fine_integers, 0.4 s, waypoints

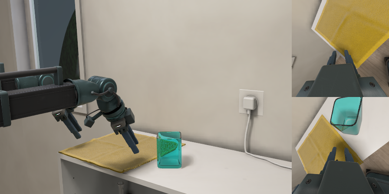R 672 386 1013, 38 39 -84, -4 -90 -43, 27. L 481 576 1013, 39 38 -84, -5 -90 -43, 27. Camera 606 -622 1362, 10 98 -19, 99 -11 -3
67161,38557,101331,-26542,1741,-5139,2719,48117,57601,101270,-26620,1803,-5207,2669

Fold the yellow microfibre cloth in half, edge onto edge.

70997,42460,100810,-25148,8155,-3293,2719,52058,61531,100740,-25223,8205,-3374,2669
